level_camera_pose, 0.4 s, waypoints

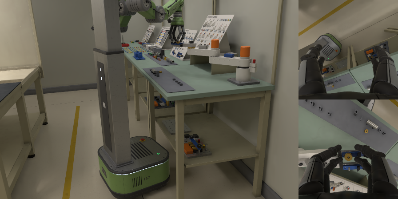R 183 168 1868, -6 100 -6, -68 0 73, 31, tips 18 -24 146, 18 23 147, -18 24 146, -18 -24 147. L -391 204 2209, 0 100 0, 27 0 96, 126, tips 18 74 147, 18 -74 147, -18 -74 147, -18 74 147. Base. Camera 1196, -1 30 95, 100 4 0
R546542717494600494432500573031t500500500i500500500m500500500r500500500 L402551802500600500527500596126t500500500i500500500m500500500r500500500 B500500500

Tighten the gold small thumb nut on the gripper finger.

R549542715501600492401500486031m500499500 L402551802500600500528500596126 B500499500
